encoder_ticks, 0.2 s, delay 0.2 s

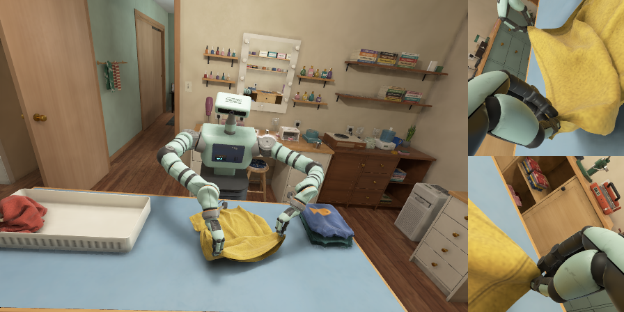R joints 104 39 -88 66 81 -52 54, 729 -63 894, 17 -6 -98, 92 38 13, 0, tips 12 35 104, 18 47 106, 4 44 104. L joints 74 66 -51 89 111 -62 -11, 630 212 895, 17 0 -98, -50 86 -9, 0, tips 14 -38 102, 17 -50 104, 4 -49 104. Torso joints 157. Base. Camera 1271 -110 1514, -91 12 -41, 8 99 11
3232,2491,1048,2804,2972,1451,2664,0,12,35,104,18,47,106,4,44,104,2890,2803,1468,3065,3310,1339,1925,0,14,-38,102,17,-50,104,4,-49,104,157,0,0,2048

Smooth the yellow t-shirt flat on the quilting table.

3247,2604,1064,2947,2983,1428,2706,1,15,51,97,17,32,100,3,40,103,2937,2806,1455,3091,3240,1350,2061,0,15,-48,97,17,-41,101,4,-44,102,157,0,0,2048
